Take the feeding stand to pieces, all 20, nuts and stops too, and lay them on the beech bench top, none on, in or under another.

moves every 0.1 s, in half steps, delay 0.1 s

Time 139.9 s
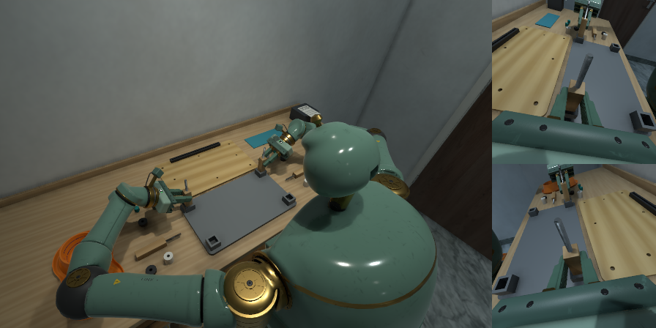C541 R528671445430551450442501581023e630631441 L461672395570549551558500419023e431630297

R500498500500500500490
R501498499501500501490
hold
R501498499500500500500
hold
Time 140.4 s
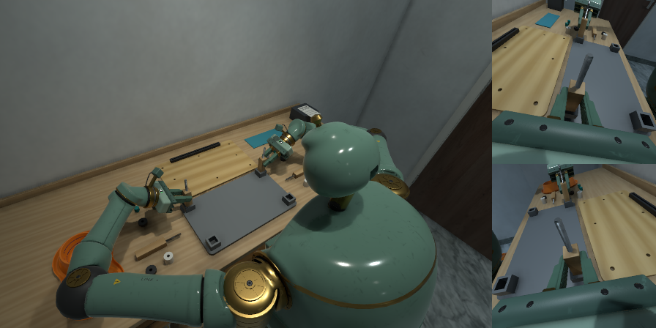C541 R528671445430551450442500581023e631631441 L461672395571549551558500419023e431630297

hold
hold
R499478499 L500478500
R499456499 L499456499499500501500e499474499
R503442500504500496500 L497442494497500506500
R511444503508500489500 L493446490492500511500
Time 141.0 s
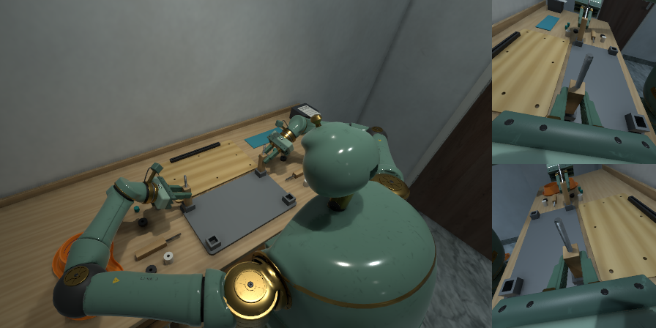C541 R528663445431553451442500581023e631627441 L461664395570551550558500419023e431625297

R527468510520500474500e501450499 L481470479480500526500
R540500517531500460500e496446499 L473498468471500541500
R548518522535500453500e490448499 L467516462465500550500
R553524524538500447500e486444497 L464524459462500553500
R553524526539500446500 L460526458461500551500
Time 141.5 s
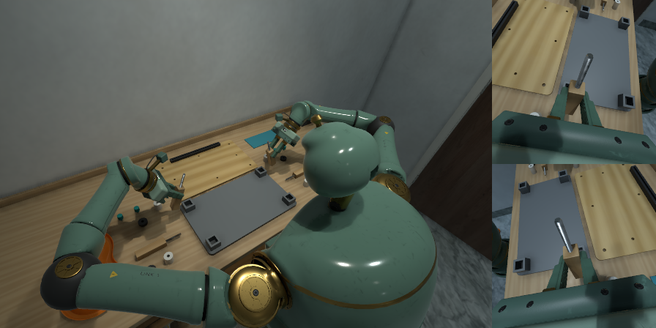C541 R538663449456584469442500581023e631614440 L453664387545583533559501419023e432612297

R553524526539500446500 L459524457459500553500
R554522525538500447500 L459522457461500554500
R554520525538500447500 L460520458461500554500
R554518525539500446500 L460518458462500553500
R554518525539500446500 L459516457459500553500
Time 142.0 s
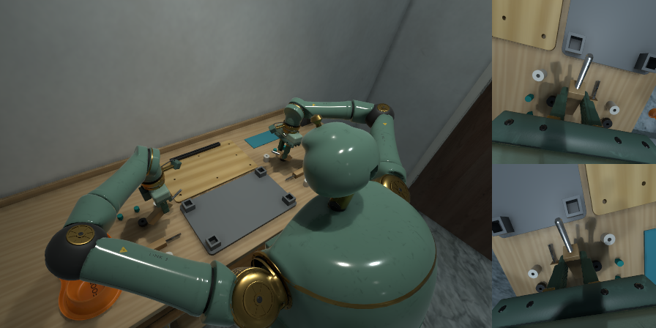C541 R554670457508600506442499582023e622601439 L440670374494600496559501419023e436599306

R551518525536500449500 L460518458462500550500e516482552
R548524522532498453500e446486501 L466526461465502547500e510500549
R537544517527498462500e455520512 L473546468472502537500e503526548
R528564511521500470500e461540515 L481562479479500527500e498536545
R516564507513500484500e470536513 L491562489487500516500e499536533
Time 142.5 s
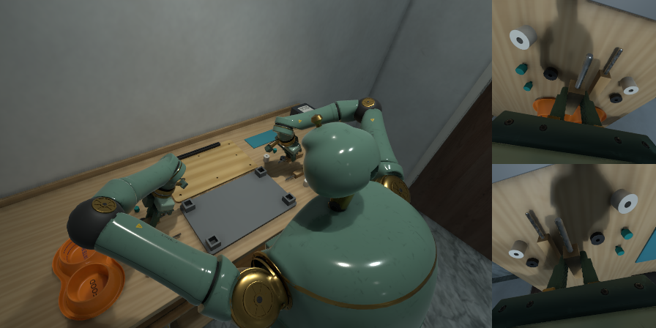C541 R564680462540587528442500581023e609602441 L433680366462588472559500419023e438601318

R506552500 L499552493e496532518
R503538497 L503538497e496522507
R501528499 L501530499
R500516500 L501516501
R500504497500500500517 L501504499500500500517
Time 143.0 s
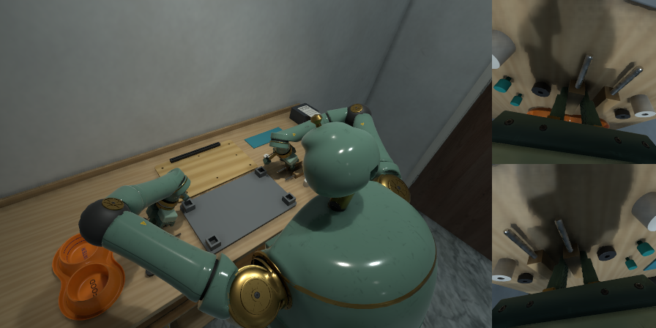C541 R565689462541586530442499581023e606607442 L432690366460587471558500419023e437607322

hold
hold
hold
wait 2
R503472500499500501500 L501472499501500499500
R504444499496500504512 L503442497504500496511
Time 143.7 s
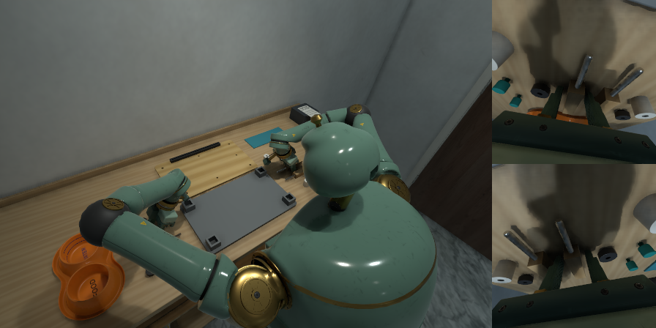C541 R565689462541586530442500581040e607606442 L432689365460587471559499419040e437606321

R510428490489500514500 L507426490511500486500
R514424483483500523510 L513424481518500476513
R517420480480500528500 L515424479520500472500
R518420479479500530511 L514424477521500470511
R518422479476500530500 L514422477521500470500
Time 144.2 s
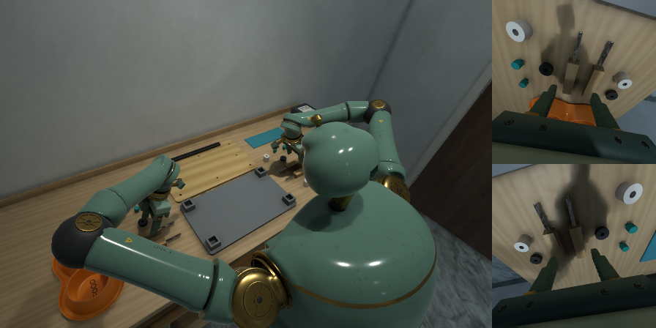C541 R568669459524595519442499581073e627599437 L435670362477596484558500419073e435599300

R515424479478500529507 L514424477521500470507
R514432483480500526500 L514434480518500473500
R511446486483500520500 L511446483514500480500
R506470491490500510500 L506470491508500489500
R503490497 L501490499
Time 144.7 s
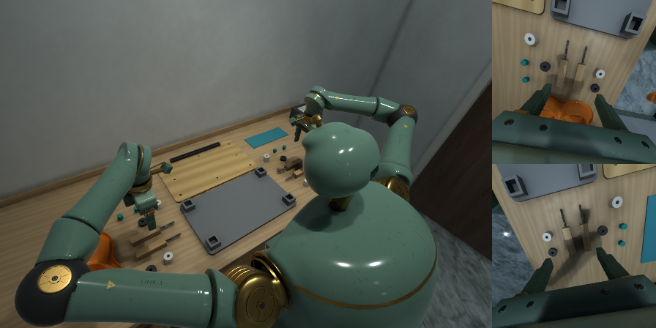C541 R571651454501600501441499581080e641600432 L438652357499600501558501419080e436600285

hold
hold
hold
hold
hold
